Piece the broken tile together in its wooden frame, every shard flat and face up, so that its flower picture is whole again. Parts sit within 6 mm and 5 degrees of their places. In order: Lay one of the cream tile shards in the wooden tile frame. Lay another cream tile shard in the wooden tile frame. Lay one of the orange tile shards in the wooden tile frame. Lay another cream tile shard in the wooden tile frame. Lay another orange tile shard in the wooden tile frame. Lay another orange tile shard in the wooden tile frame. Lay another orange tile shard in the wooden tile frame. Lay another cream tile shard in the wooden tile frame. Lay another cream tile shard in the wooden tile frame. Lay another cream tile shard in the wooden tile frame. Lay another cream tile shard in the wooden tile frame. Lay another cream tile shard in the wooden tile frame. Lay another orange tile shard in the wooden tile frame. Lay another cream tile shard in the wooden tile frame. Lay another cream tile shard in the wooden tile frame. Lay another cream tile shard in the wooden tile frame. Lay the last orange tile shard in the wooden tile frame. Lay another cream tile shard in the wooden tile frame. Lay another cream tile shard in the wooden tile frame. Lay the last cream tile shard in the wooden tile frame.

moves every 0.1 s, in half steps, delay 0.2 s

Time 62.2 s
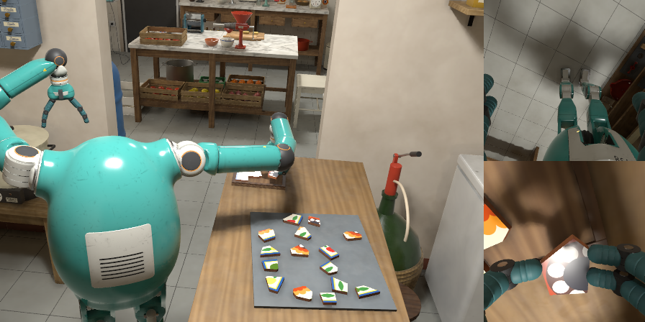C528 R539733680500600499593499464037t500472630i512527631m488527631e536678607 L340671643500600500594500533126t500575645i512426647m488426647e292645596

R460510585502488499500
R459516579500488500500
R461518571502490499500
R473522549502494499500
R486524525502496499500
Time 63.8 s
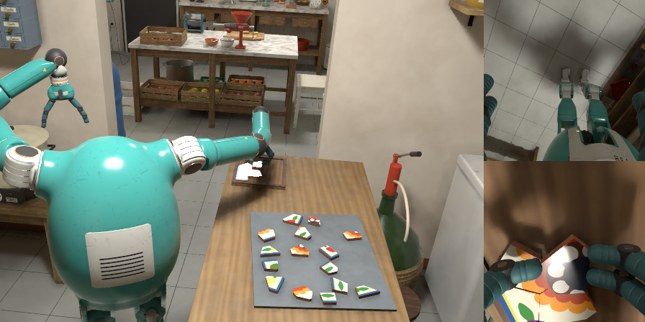C528 R525741707501600496597498478037t500472630i512527631m488527631e516684636 L340671643500600500594500533126t500575645i512426647m488426647e292645596

R496508497
R497508499
R497506499t500505498i500496499m500496498
Rt500501500i500499500m500499500
Rt500498500i500501500m500501500
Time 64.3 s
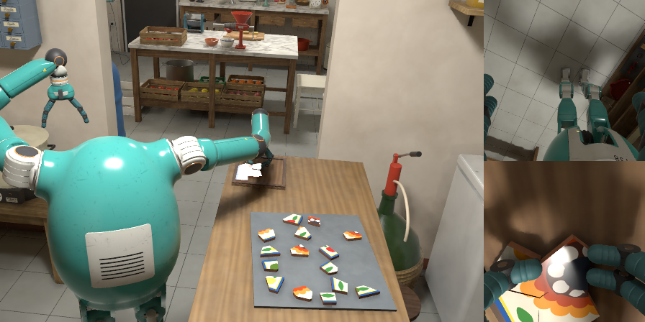C528 R524743707501600496597498478037t500472630i512527631m488527631e516686635 L340671643500600500594500533126t500575645i512426647m488426647e292645596

R500500500t500497500i500503500m500503500
Rt500497500
Rm500503500
hold
hold
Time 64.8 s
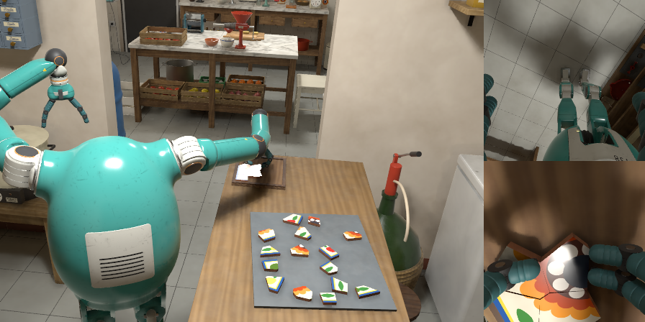C528 R524743707501600496597498478043t500470630i512530631m488529631e516686635 L340671643500600500594500533126t500575645i512426647m488426647e292645596

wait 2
R500494500
R502488499
R504480494500498500500
R506476486500494500500
R518474464500486500500
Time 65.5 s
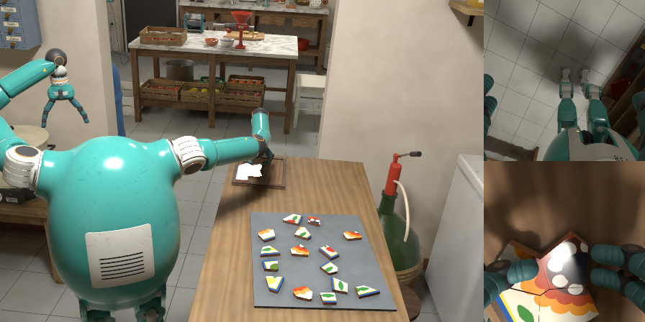C528 R524741706501600496598498478044t500469630i512530631m488530631e517685634 L340671643500600500594500533126t500575645i512426647m488426647e292645596

R528476444500478500500
R539478425502470499500e566446422
R543482416501466502500e565408414
R539486418501468502500e548390425
R531494431498474501500e518392446
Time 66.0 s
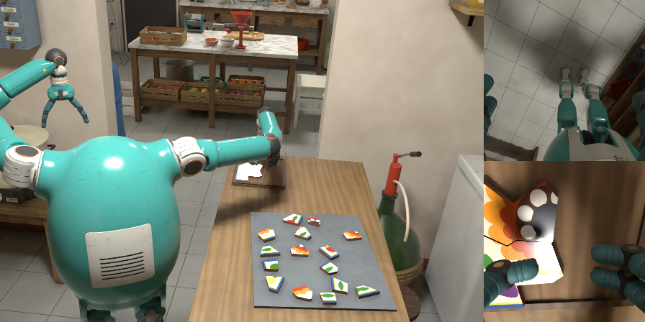C528 R533734690502600497600498500044t500469630i512530631m488530631e532672617 L340670643500600500594500533126t500575645i512426647m488426647e292645596

R526490445499478503500e496382469
R525492447499478503500e468364494
R524494445498478501500i500499500m500499500e444366512
R530490438500476500500e441390512
R538490428501472502500e458420492
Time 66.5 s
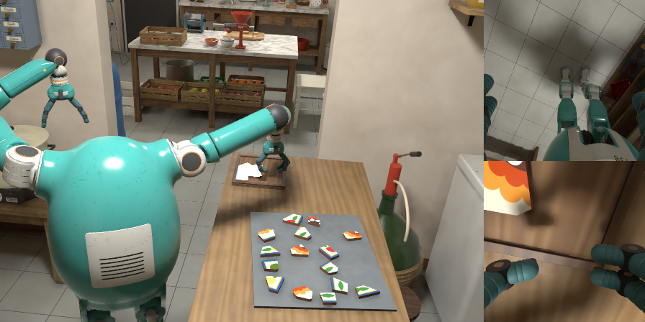C528 R540733673502600497597498524044t500469630i512530631m488530631e528638611 L340671643500600500594500533126t500575645i512426647m488426647e292645596

R542488419501470502500t500501500i500499500
R549492402501464502500
R557492385501456502500t500502500i500499500m500499500
R558494375498452501500
R560494374498450501500i500499500m500498500
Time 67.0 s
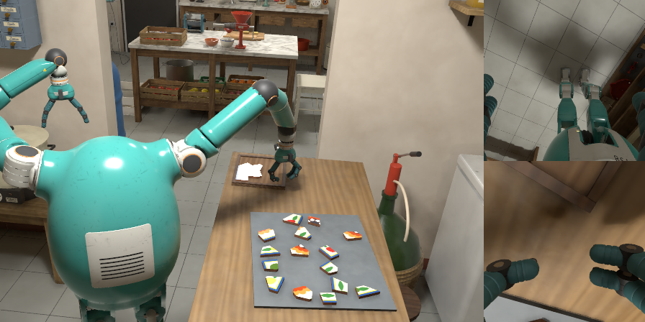C528 R553730649502600499585498553042t500470630i512529631m488529631e521621604 L340671643500600500594500533126t500575645i512426647m488426647e292645596

R560494374498450501500
R560496374498452501500i500499500
R560500374498452501500e511498445
R560500374498450501500
R561500376497450499500
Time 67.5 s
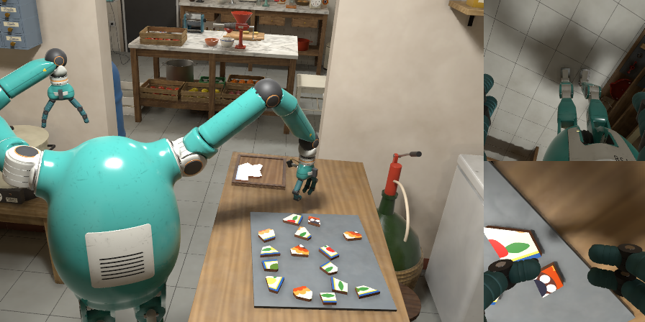C528 R569729615501600500552499585039t500471630i512528631m488527631e523617587 L340671643500600500594500533126t500575645i512426647m488426647e292645596

R561500376498450501500
R561500376500452500500
R561502376499452498500
R561504376497450499500e516544438
R557506385498454501500e514552437
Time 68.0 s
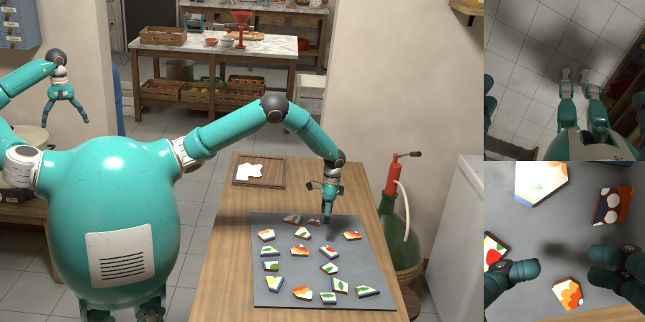C528 R584729585501600501513499599039t500471630i512528631m488527631e527622572 L340671643500600500594500533126t500575645i512426647m488426647e292645596

R533504428498470501500e507540452
R511502472
hold
hold
R499500503499500498500
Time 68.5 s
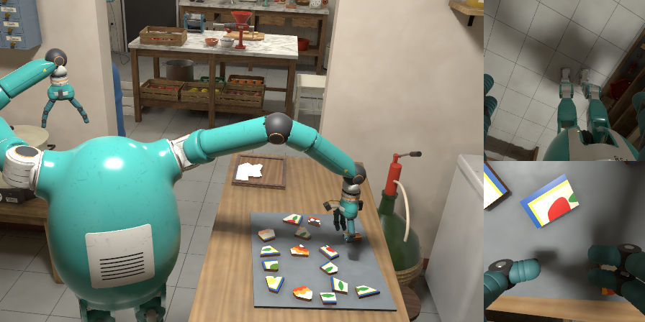C528 R593730565500600500486500599039t500471630i512528631m488527631e530632558 L340671643500600500594500533126t500575645i512426647m488426647e292645596

hold
R499494503
R497482508500502500500
R491478518500506500500
R482486540500514500500
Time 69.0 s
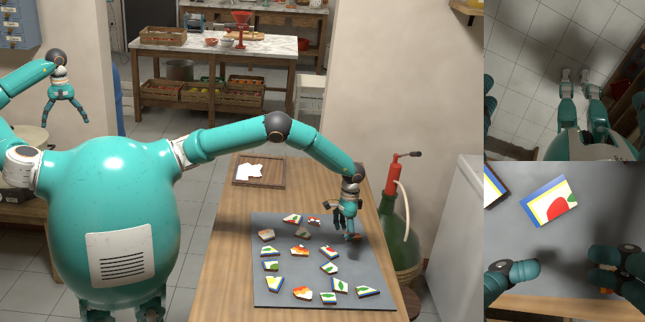C528 R593728566501600500486500599039t500471630i512528631m488527631e529631558 L340671643500600500594500533126t500575645i512426647m488426647e292645596

R472500565500522500500e495472543
R460512591500532500500e496470560
R452520606501536502500e497480553
R451526612501538502500e501490551
R456528605500536500500e505500547
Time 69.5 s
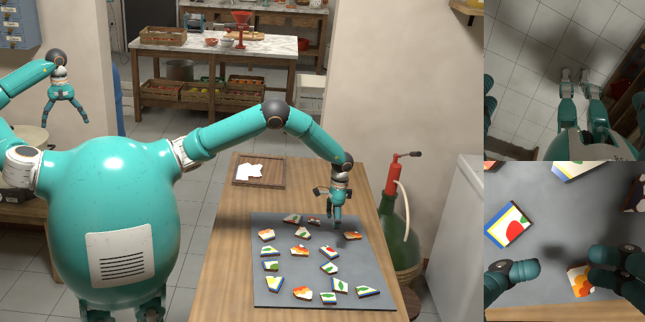C528 R584729585501600500510500600039t500471630i512528631m488527631e527624569 L340671643500600500594500533126t500575645i512426647m488426647e292645596

R464530585500530500500e507506537
R474530560500522500500e508510534
R485532532500512500500e510514524
R494530514503506501500e510516511
R498516505503502501500e507510501
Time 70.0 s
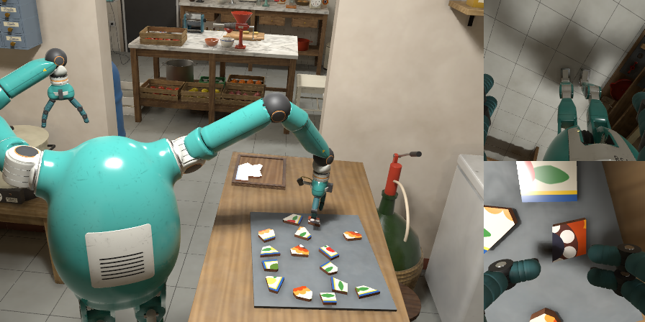C528 R576737605501600499533501594039t500471630i512528631m488527631e529625580 L340671643500600500594500533126t500575645i512426647m488426647e292645596

R500504500e502504499
hold
hold
R500516500
R502532499
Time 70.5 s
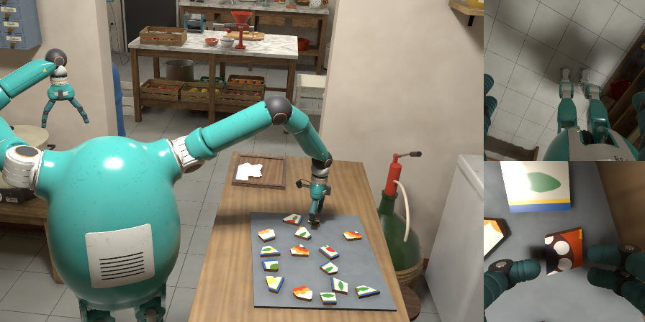C528 R575739606500600500534500594039t500471630i512528631m488527631e530627580 L340671643500600500594500533126t500575645i512426647m488426647e292645596

R502532499
R500522500t500504500i500496500m500495500
R500510500t500505500i500495500
Ri500495500m500495500
Rt500499499i500495500m500500499
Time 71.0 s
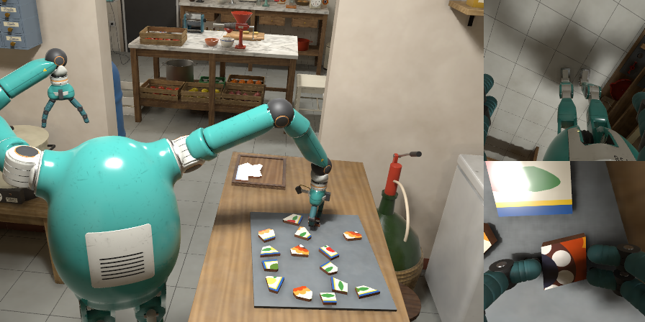C528 R576745606500600500534500594035t500473630i512525631m488525631e532630583 L340671643500600500594500533126t500575645i512426647m488426647e292645596

Rt500501498i500499499m500498498
Rt500503498i500498499m500496498
Ri500499499m500497499
R499500498i500498499m500497500
R499496498
R500492500t500503499i500497499
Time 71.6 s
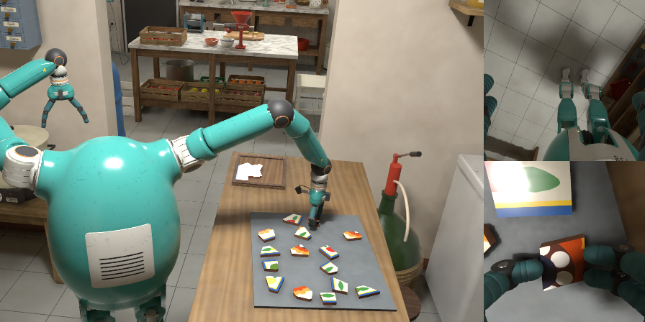C528 R575745606500600500534500594033t500474629i512524630m488524630e532630583 L340671643500600500594500533126t500575645i512426647m488426647e292645596

R499488503t500503499m500496499
R498476505
R496466513500504500500t500505498i500496499m500495499
R487464533500514500500
R477470556500524500500t500507497m500494498
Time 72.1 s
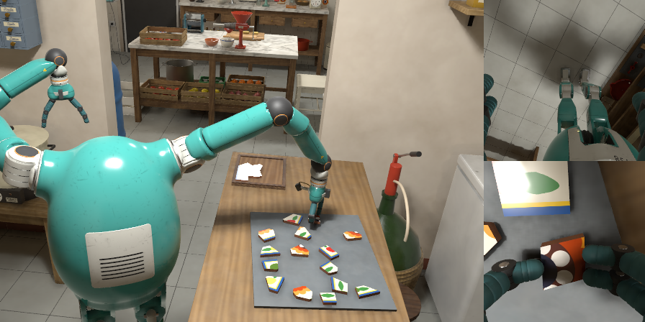C528 R575740607500600500535500594032t500474630i512523630m488523631e530627581 L340671643500600500594500533126t500575645i512426647m488426647e292645596

R464476585500536500500i500495498
R455480607500544500500
R450484619500550500500t500508497i500494498m500493498
R448488624500554500500t500509496m500492497
R448492624501554502500
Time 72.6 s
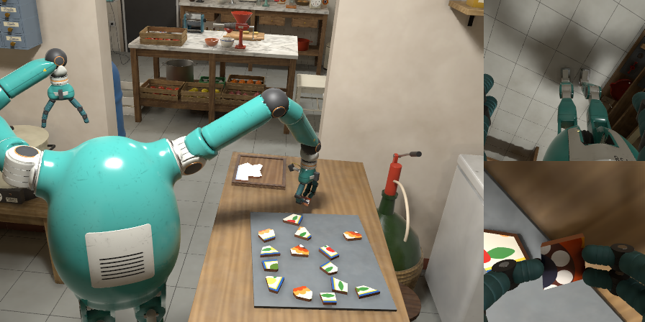C528 R566734628501600500561500579032t500474630i512523630m488523631e528624588 L340671643500600500594500533126t500575645i512426647m488426647e292645596

R446496625501554502500
R447498627502554499500
R447498627502554499500
R447500627502554499500
R449502626502554499500
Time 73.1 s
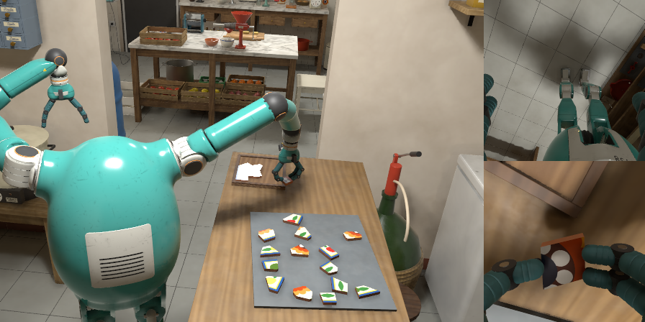C528 R550732665500600499594500535032t500474630i512523631m488523631e530636604 L340671643500600500594500533126t500575645i512426647m488426647e292645596

R451506621502552499500
R453512613502548499500
R460518591500538500500
R469522569500530500500
R483528542502518499500
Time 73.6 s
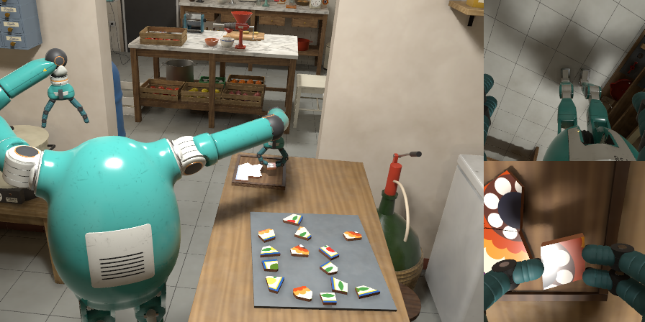C528 R537735696500600499600500490032t500474630i512523631m488523631e528663624 L340671643500600500594500533126t500575645i512426647m488426647e292645596

R492532520501508497500
R499522507
R499508503
hold
hold
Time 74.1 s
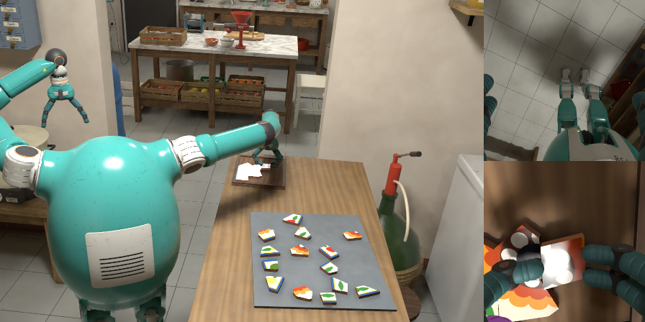C528 R535741702501600499598499481032t500474630i512523631m488523631e523669630 L340671643500600500594500533126t500575645i512426647m488426647e292645596

hold
R501498502
R500498504498502501500
R500502504i500493497
R499508503
R498510501
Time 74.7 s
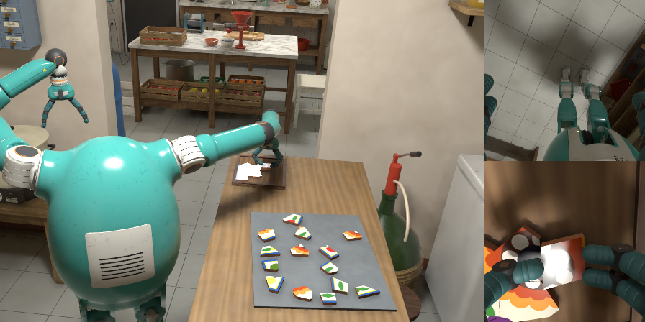C528 R535741703500600498598500481032t500474630i512523631m488523631e522670631 L340671643500600500594500533126t500575645i512426647m488426647e292645596

R497510499
R498508501
R498508501t500508497i500494497m500493497
Rt500503499i500497499m500497499
Rt500499500i500501500m500501500
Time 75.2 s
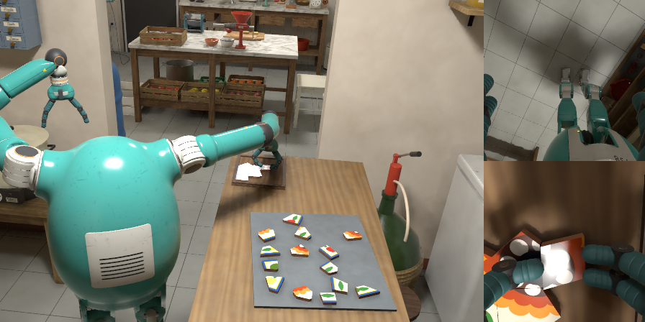C528 R534743703500600498598499480032t500474630i512523631m488523631e522671631 L340671643500600500594500533126t500575645i512426647m488426647e292645596

Rt500498500i500502500m500502500
Rt500496500i500504500m500504500
hold
hold
Rt500498500
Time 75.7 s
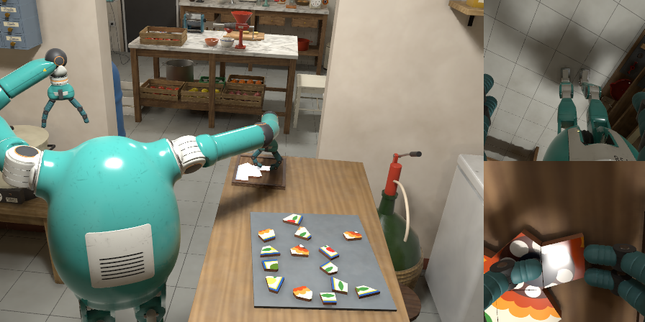C528 R534743703500600498598499481038t500471630i512525631m488526631e522671631 L340671643500600500594500533126t500575645i512426647m488426647e292645596

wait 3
R500494500t500501500
R500488500
R500486500t500502500i500501500
R500486500
hold
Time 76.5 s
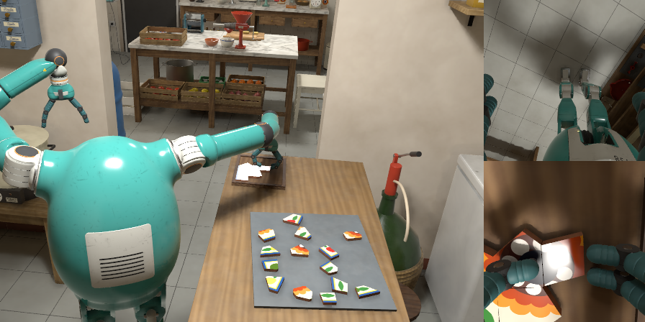C528 R534742703500600499598499481040t500470630i512526631m488527631e522671631 L340671643500600500594500533126t500575645i512426647m488426647e292645596

Rt500501500
hold
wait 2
Re501510497
Re501520497
Re501526497
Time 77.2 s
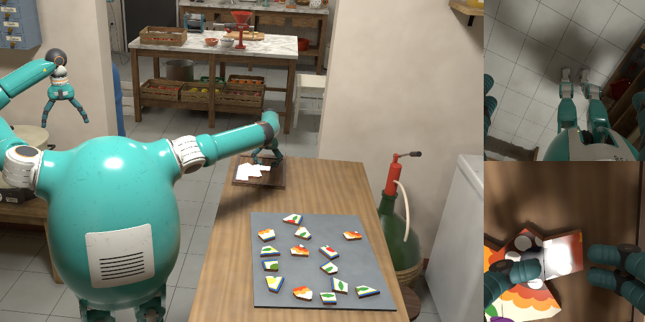C528 R534740703500600498598499481038t500472630i512527631m488527631e522670631 L340671643500600500594500533126t500575645i512426647m488426647e292645596

Re501528497
Re499528498
Re497528499
Re495528498
R500502500e494530501
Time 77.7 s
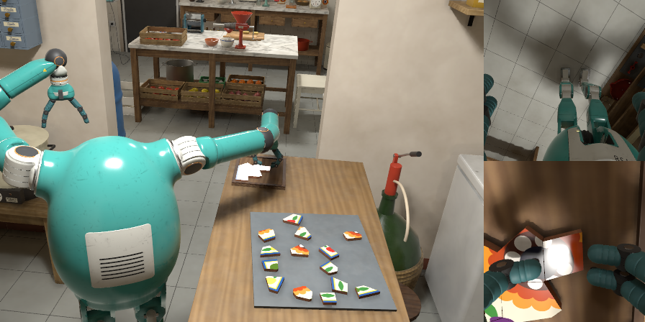C528 R534740703500600499598500481038t500472630i512527631m488527631e522678630 L340671643500600500594500533126t500575645i512426647m488426647e292645596

Re492530502
Re490532503
Re488530504
Re487530504
Re485528505
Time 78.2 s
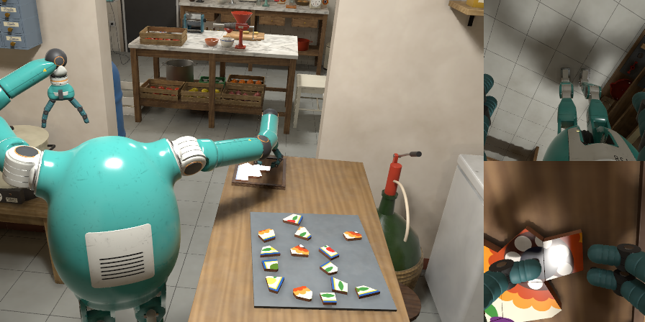C528 R534740703500600499598500480038t500472630i512527631m488527631e520686631 L340671643500600500594500533126t500575645i512426647m488426647e292645596

hold
hold
hold
R501486493500498500500
R503472483500494500500
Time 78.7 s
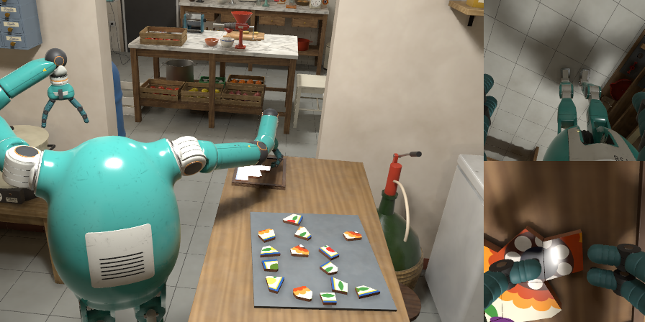C528 R534741703500600498598500480038t500472630i512527631m488527631e518690631 L340671643500600500594500533126t500575645i512426647m488426647e292645596

R508470458500486500500
R511476432500476500500
R516480407500470500500
R517482391501464502500t500499500e558506393
R519486381499460503500
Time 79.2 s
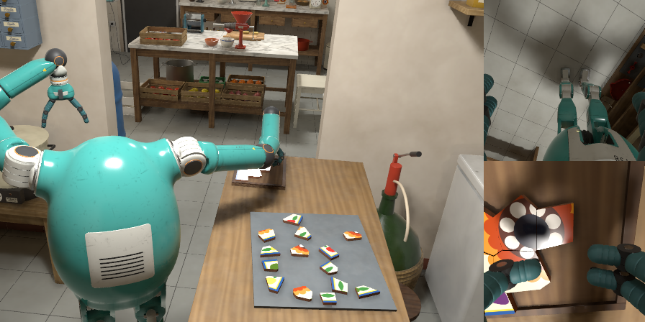C528 R536734692501600499600499494038t500472630i512527631m488527631e529689616 L340671643500600500594500533126t500575645i512426647m488426647e292645596

R521490376498460501500i500501500m500502500
R523492375498460501500t500499500
R523492377499458503500t500498500i500502500
R524494378498458501500m500501499
R523496377498460501500i500502500m500502499e512472376
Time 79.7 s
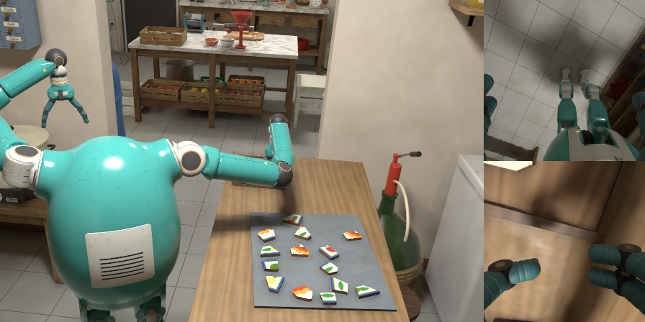C528 R542731659501600500595499531041t500471630i512528631m488528631e540692584 L340671643500600500594500533126t500575645i512426647m488426647e292645596

R521498376498460501500e508444364
R520496374498458501500t500499500i500502500m500502500e493458369
R520496374499458503500
R520500374498460501500
R521504376498460501500t500499500
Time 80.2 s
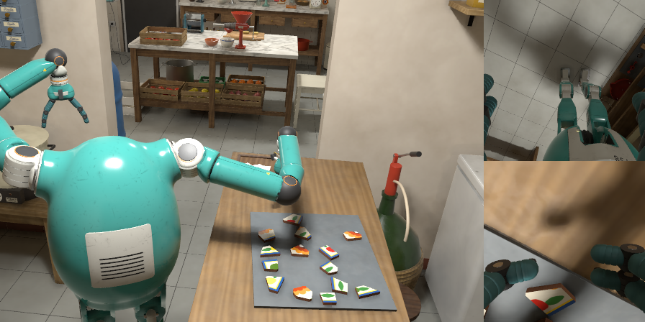C528 R548729625501600500576499565044t500469630i512530631m488530631e539685549 L340671643500600500594500533126t500575645i512426647m488426647e292645596

R521504376498458501500
R520506374498458501500
R522508373500458500500e431512411
R522512378500458500500e429520424
R519518381498460501500e431508434
